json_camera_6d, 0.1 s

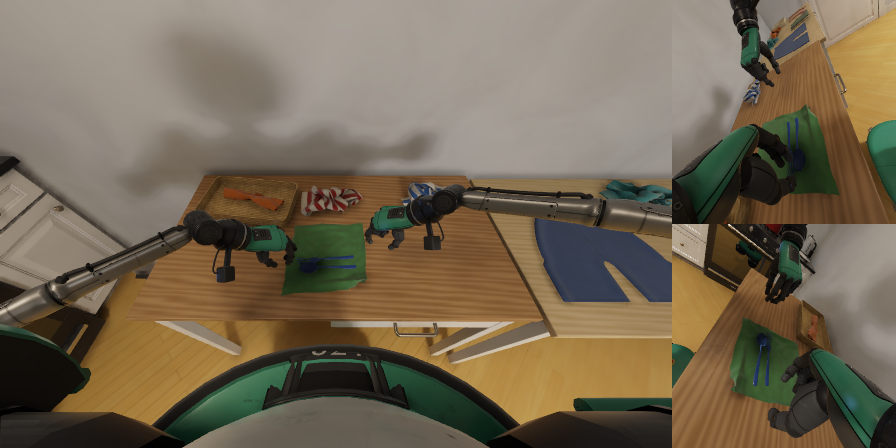R 123 53 615, -1 61 79, -95 -26 19, 26, tips 15 18 124, 15 75 126, 7 44 74, -10 40 66, -22 39 60. L -147 100 594, 1 60 80, -91 33 -24, 18, tips 15 -31 124, 24 -64 126, 6 -63 125, -10 -40 66, -21 -39 60. Base. Head 0 52. Camera 1502, 0 -62 -79
{"right": {"position": [0.123, 0.053, 0.615], "rotation": [-0.321, 0.747, -0.581, -0.947, -0.261, 0.188], "gripper": 0.026, "thumb": [0.015, 0.018, 0.124], "index": [0.015, 0.075, 0.126], "middle": [0.007, 0.044, 0.074], "ring": [-0.010, 0.040, 0.066], "little": [-0.022, 0.039, 0.060]}, "left": {"position": [-0.147, 0.100, 0.594], "rotation": [0.406, 0.727, -0.555, -0.914, 0.330, -0.236], "gripper": 0.018, "thumb": [0.015, -0.031, 0.124], "index": [0.024, -0.064, 0.126], "middle": [0.006, -0.063, 0.125], "ring": [-0.010, -0.040, 0.066], "little": [-0.021, -0.039, 0.060]}, "base": [0.000, 0.000, 0.000], "head": [-0.001, 0.906]}

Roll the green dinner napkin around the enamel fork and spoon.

{"right": {"position": [0.112, 0.064, 0.598], "rotation": [-0.192, 0.772, -0.605, -0.981, -0.158, 0.109], "gripper": 0.026, "thumb": [0.015, 0.018, 0.124], "index": [0.015, 0.075, 0.125], "middle": [0.007, 0.043, 0.073], "ring": [-0.010, 0.040, 0.066], "little": [-0.021, 0.039, 0.059]}, "left": {"position": [-0.155, 0.099, 0.582], "rotation": [0.249, 0.765, -0.594, -0.968, 0.203, -0.145], "gripper": 0.018, "thumb": [0.015, -0.031, 0.124], "index": [0.024, -0.063, 0.126], "middle": [0.006, -0.064, 0.125], "ring": [-0.010, -0.040, 0.066], "little": [-0.021, -0.039, 0.059]}, "base": [0.000, 0.000, 0.000], "head": [0.000, 0.905]}
